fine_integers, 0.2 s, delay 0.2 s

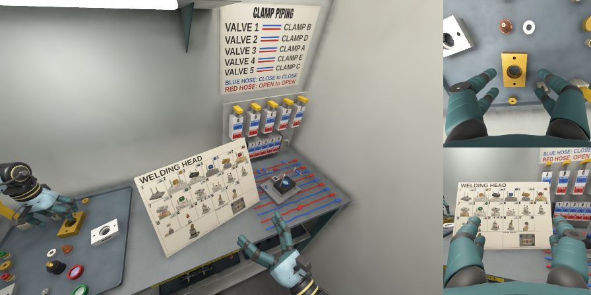R 356 -64 1012, 77 64 7, 64 -77 0, 112, tips 19 -66 131, 19 66 131, -19 66 131, -19 -66 131. L 323 638 937, 0 0 -100, -41 91 0, 65, tips 19 40 131, 19 -40 131, -19 -40 131, -19 40 131. Base. Camera 136 16 1479, 77 12 -62, 16 -99 0
35638,-6379,101162,-17483,-6352,-18696,11170,1858,-6595,13111,1857,6580,13117,-1857,6580,13117,-1857,-6584,13115,32328,63801,93733,-6551,30688,51,6473,1862,4050,13121,1857,-4043,13091,-1857,-4041,13090,-1857,3996,13113,0,0,0

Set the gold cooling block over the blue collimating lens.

35645,-6371,101158,-17476,-6344,-18698,11170,1858,-6583,13116,1857,6567,13123,-1857,6567,13123,-1857,-6567,13123,32586,63586,92602,-6550,30687,47,6467,1862,4069,13121,1857,-4046,13091,-1857,-4046,13089,-1857,3987,13111,0,6,0
